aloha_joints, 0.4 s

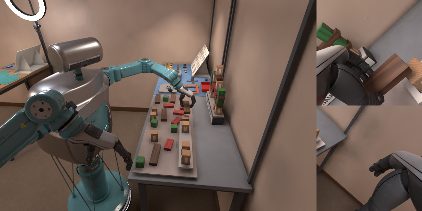R joints 128 80 -79 113 95 -89 23, 453 -371 332, 0 0 -100, 98 20 0, 96, tips 15 -12 123, 21 106 124, 4 106 125. L joints 100 63 -89 105 59 -69 58, 584 334 131, 0 1 -100, -98 -18 0, 35, tips 15 -22 124, 21 -72 125, 4 -72 126. Torso joints 230. Base. Camera 699 -674 729, -25 82 -51, 96 28 -3
[1.746, 1.094, -1.549, 1.835, 1.021, -1.206, 1.018, 0.36, 0.015, -0.022, 0.124, 0.021, -0.072, 0.125, 0.004, -0.072, 0.126, 2.241, 1.394, -1.375, 1.967, 1.655, -1.547, 0.409, 1.00, 0.015, -0.012, 0.123, 0.021, 0.106, 0.124, 0.004, 0.106, 0.125, 0.230, 0.000, 0.000, 0.000]

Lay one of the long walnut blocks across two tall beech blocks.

[1.777, 0.846, -1.578, 1.832, 0.971, -1.322, 1.230, 0.21, 0.016, -0.037, 0.121, 0.020, -0.062, 0.123, 0.004, -0.066, 0.124, 2.243, 1.394, -1.374, 1.967, 1.657, -1.549, 0.410, 1.00, 0.015, -0.012, 0.123, 0.021, 0.106, 0.124, 0.004, 0.106, 0.125, 0.229, 0.000, 0.000, 0.000]
